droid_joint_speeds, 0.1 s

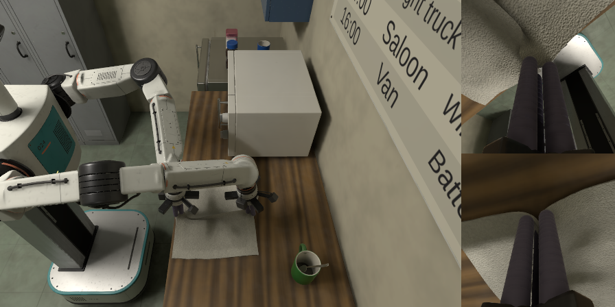R joints 113 8 35 56 118 69 158, 810 -140 907, 16 0 -99, 50 -86 9, 9. L joints 104 2 73 83 -43 -91 73, 540 -141 907, -7 0 -100, -49 -87 4, 9. Torso joints 704. Camera 725 -676 1842, 1 66 -75, 100 -1 0

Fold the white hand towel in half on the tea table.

[-0.01, 0.00, 0.00, -0.01, 0.00, 0.01, -0.01, 0.96, -0.05, -0.01, -0.04, -0.03, -0.05, 0.05, -0.04, 0.96, -0.001]
